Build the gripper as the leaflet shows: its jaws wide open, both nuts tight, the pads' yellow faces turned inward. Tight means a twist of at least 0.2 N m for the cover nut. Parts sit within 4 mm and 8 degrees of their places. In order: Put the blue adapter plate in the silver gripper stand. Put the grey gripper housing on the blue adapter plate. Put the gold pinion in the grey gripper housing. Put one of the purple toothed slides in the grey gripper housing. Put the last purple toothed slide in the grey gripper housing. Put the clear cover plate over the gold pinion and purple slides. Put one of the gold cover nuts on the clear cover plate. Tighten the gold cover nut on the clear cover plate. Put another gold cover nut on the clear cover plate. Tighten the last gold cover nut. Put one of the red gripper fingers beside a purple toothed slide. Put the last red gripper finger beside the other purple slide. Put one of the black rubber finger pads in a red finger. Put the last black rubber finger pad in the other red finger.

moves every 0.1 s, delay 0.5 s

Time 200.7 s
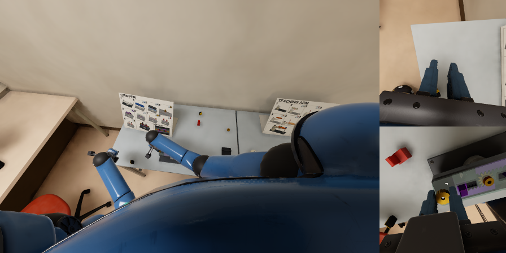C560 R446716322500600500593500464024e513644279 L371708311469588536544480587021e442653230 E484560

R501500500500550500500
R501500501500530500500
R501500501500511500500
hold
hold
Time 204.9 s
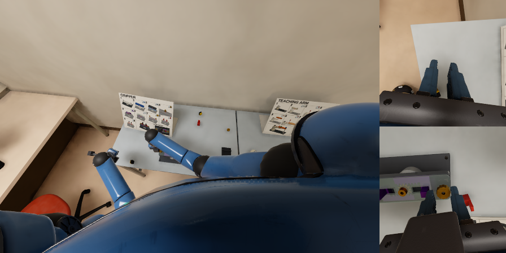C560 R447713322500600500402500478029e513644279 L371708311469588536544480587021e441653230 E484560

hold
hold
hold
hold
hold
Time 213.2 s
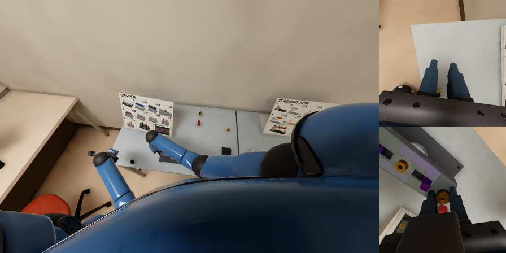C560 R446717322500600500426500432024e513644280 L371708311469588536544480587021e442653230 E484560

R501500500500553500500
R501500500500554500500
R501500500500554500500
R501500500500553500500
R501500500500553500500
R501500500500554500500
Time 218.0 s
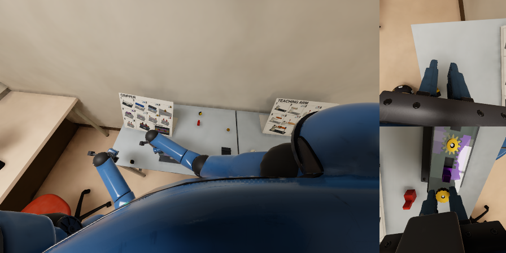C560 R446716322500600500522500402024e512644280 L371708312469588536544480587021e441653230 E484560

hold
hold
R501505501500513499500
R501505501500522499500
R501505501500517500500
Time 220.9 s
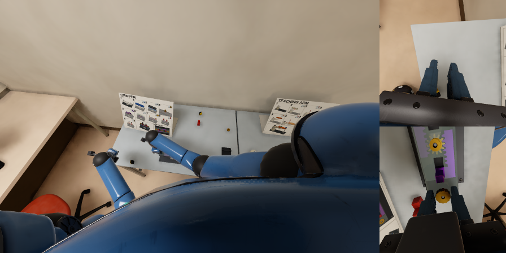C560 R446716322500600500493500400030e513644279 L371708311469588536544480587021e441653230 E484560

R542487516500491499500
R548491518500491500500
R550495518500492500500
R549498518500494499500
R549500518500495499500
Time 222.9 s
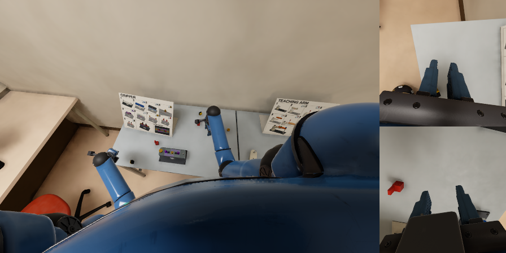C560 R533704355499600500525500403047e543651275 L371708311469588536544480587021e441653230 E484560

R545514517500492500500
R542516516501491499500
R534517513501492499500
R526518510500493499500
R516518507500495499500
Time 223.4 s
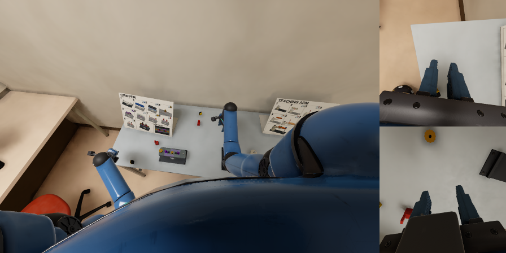C560 R562709366500600500536500407047e550648287 L371708311469588536544480587021e441653230 E484560

R507515504
R502508501
hold
hold
hold
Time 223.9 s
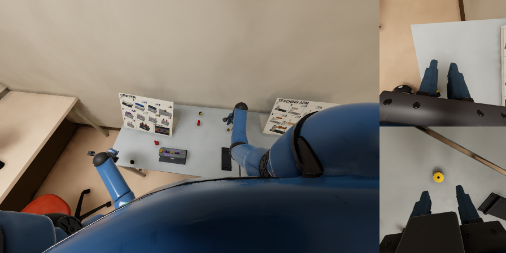C560 R578718372500600500548500412047e556644296 L371708311469588536544480587021e441653230 E484560

R499507501500499500500
R498515503
R498518504500499501500
R498519505
R498520503
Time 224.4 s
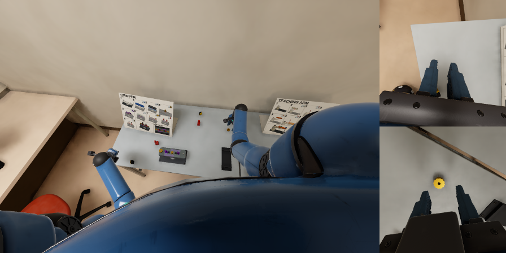C560 R580721372501600500549500413047e558643298 L371708311469588536544480587021e441653230 E484560

R499518501
R500514500
R500510500
R500505500
hold
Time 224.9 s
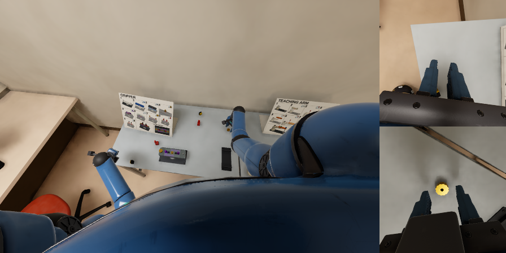C560 R579730374500600500550500413047e559640303 L371708311469588536544480587021e441653230 E484560

hold
R500499500500499500460
R500499500500499500460
R500500500500500500460
hold
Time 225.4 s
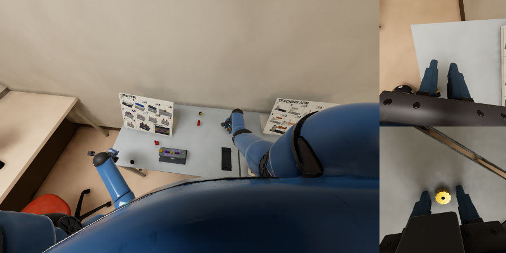C560 R578737374500600500550500413047e560636309 L371708311469588536544480587021e441653230 E484560

R500500500501500500469
hold
R500499499500500500500
hold
R500500500
hold
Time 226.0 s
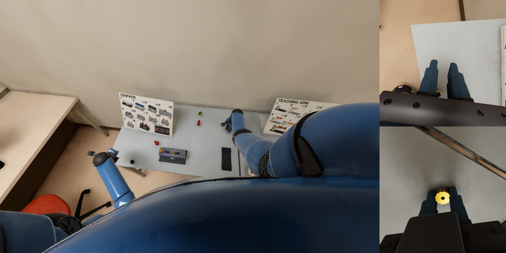C560 R578737374500600500551500414025e560636309 L371708311469588536544480587021e441653230 E484560

hold
hold
hold
R500490500
R500480500
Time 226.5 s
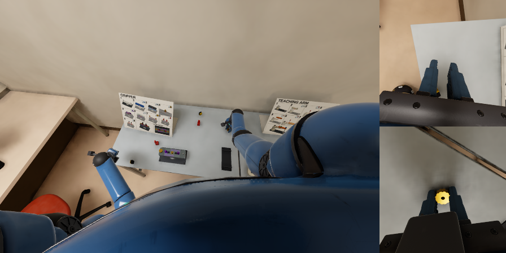C560 R578736374500600500551500414024e560636308 L371708311469588536544480587021e441653230 E484560

R497475497500497500500
R492472494500493500500
R482471488499484500500
R472473482499475500500
R464477477500469500500
R460480475500467500500
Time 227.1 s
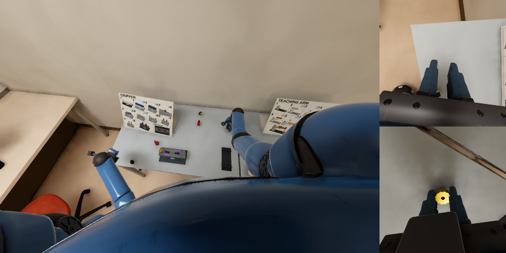C560 R578732374500600501551501414024e559639304 L371708311469588536544480587021e441653229 E484560

R460483475499466500500
R460486475499466500500
R461489475499467501500
R461490475499467501500
R461490476500466500500
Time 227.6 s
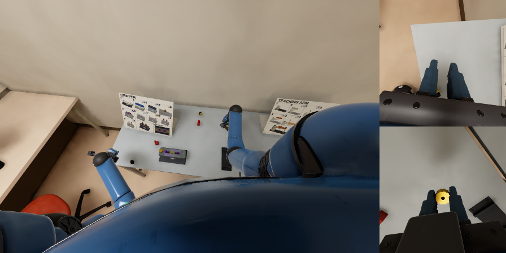C560 R567717367500600501578501437024e552647288 L371708311469588536544480587021e441653230 E484560

R462491476500466500500
R463492477499467501500
R464493477499467501500
R465494478500467500500
R465494478500467500500
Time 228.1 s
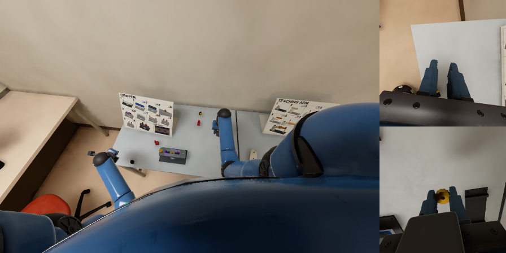C560 R545710353500600500600500496024e546651273 L371708311469588536544480587021e441653230 E484560

R465495478500467501500
R466496479500467501500
R467497479499467500500
R467497480499467500500
R467499480500467500500
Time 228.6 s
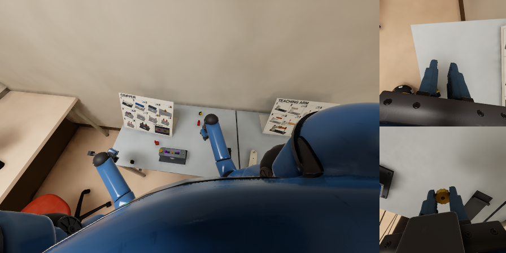C560 R525705340500600501582499557024e545653263 L371708311469588536544480587021e441653230 E484560

R467501480500467501500
R469503481499468501500
R471506482499470500500
R476510485500474500500
R482513489500479501500
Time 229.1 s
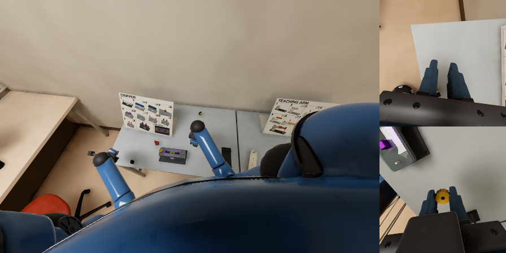C560 R506703329500600500532500595024e545653259 L371708311469588536544480587021e441653230 E484560

R489514493500487501500
R495513496500494500500
R498508499
R499503500
hold
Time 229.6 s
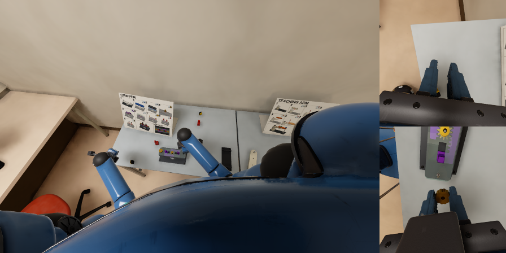C560 R490706318501600500474500596024e544653260 L371708311469588536544480587021e441653230 E484560

hold
hold
R500501500
R500502500
R500504500
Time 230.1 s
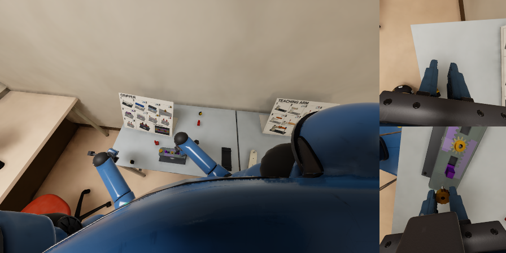C560 R486711317500600500461500592024e543653260 L371708311469588536544480587021e441653230 E484560

R500505500
R500504500
R500504500
R500505500
R500505500
R500505500
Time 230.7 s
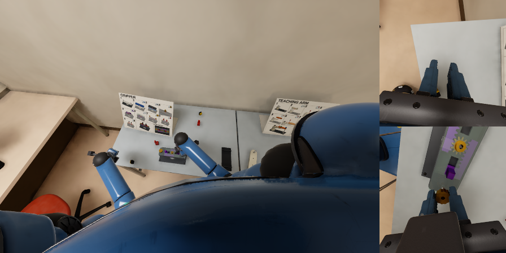C560 R486712316500600500462500592024e543653260 L371708311469588536544480587021e441653230 E484560

R500504500
hold
hold
R500502499500522501500
R500502499500544501500
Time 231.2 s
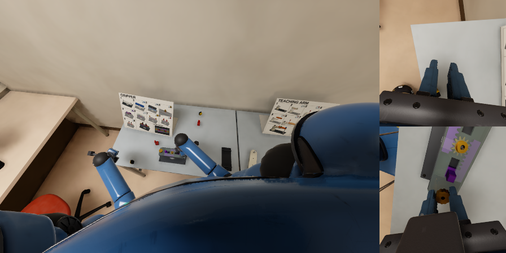C560 R486715317500600500462500592024e543653261 L371708311469588536544480587021e441653230 E484560

R500502499500552500500
R500502499500553500500
R500502499500553500500
R500502499500554500500
R500502499500553501500
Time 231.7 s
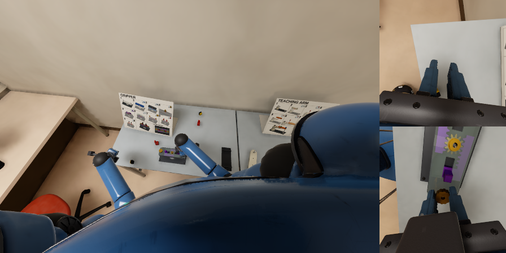C560 R486716317500600500494500600024e543653261 L371708311469588536544480587021e441653230 E484560

R500502500500553501500
R500502500500553500500
R500502500500553500500
R500502500500553501500
R500502500500554501500
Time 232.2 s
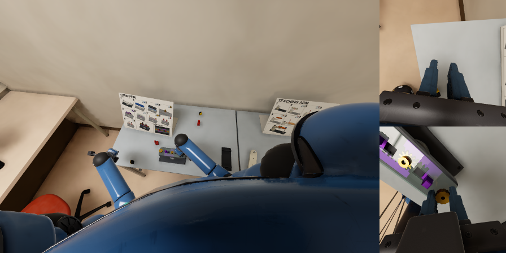C560 R486716317500600500575500566024e543653261 L371708311469588536544480587021e441653230 E484560

R500502500500554501500
R500502500500553501500
R500502500500553501500
R500502500500553500500
R500502500500553500500
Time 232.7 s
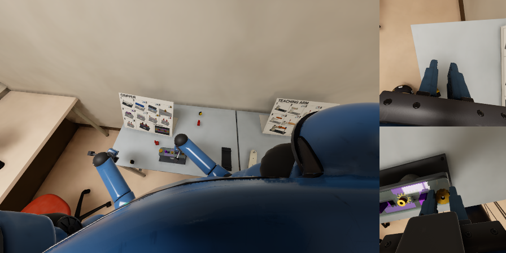C560 R486716317500600500596500472024e543653261 L371708311469588536544480587021e441653230 E484560

R501502500500553501500
R501502500500553500500
R501502500500550500500
R501502500500531500500
R501502500500511500500
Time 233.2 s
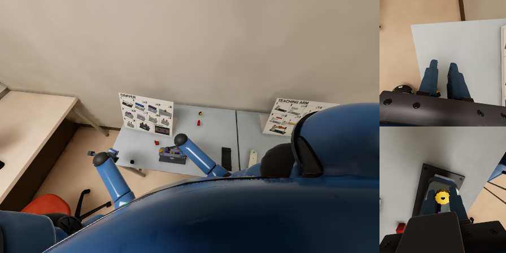C560 R486716317500600500527500404024e543653261 L371708311469588536544480587021e441653230 E484560

hold
hold
R500500500
hold
hold
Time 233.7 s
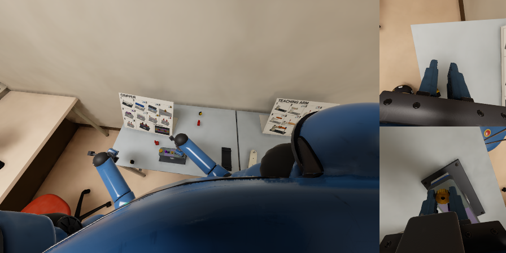C560 R486716317500600500452500412024e543653261 L371708311469588536544480587021e441653230 E484560

hold
R500500500500500500515
R500500500500500500505
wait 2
R500500500500499500500
R501497500500482500500
R501494499500459500500
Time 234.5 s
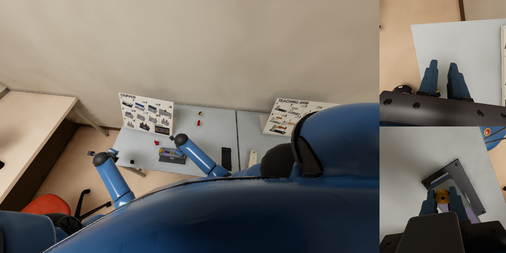C560 R486716317500600500451500413024e543653261 L371708311469588536544480587021e441653230 E484560

R501493499500448500500
R500492500500446500500
R500494500500447500500
R500497500500447500500
R500499500500448500500
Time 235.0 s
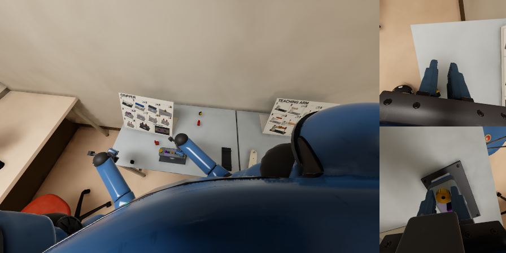C560 R486715317500600500470500405029e543653261 L371708311469588536544480587021e441653230 E484560

R500500500500448500500
R500500500500448500500
R500500500501448500500
R500500500501448500500
R500500500500448499500
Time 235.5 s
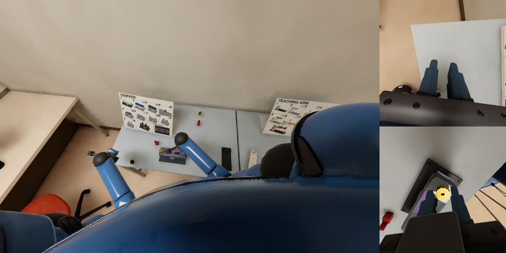C560 R486713317499600500566500425029e543653260 L371708311469588536544480587021e441653230 E484560

R500500500500448499500
R500500500500448500500
R500500500500448500500
R500499500500448500500
R500499499500448500500
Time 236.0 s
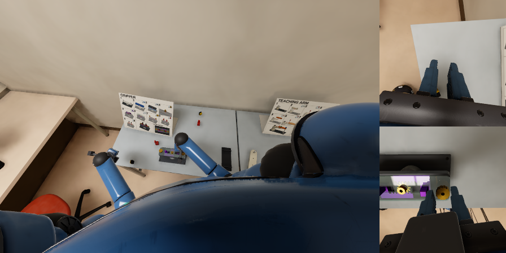C560 R486713317499600501599500515029e543653260 L371708311469588536544480587021e441653230 E484560

R500500500500448500500
R501500500500448499500
R500500500500447500500
R500500500500448500500
R500500500500448500500
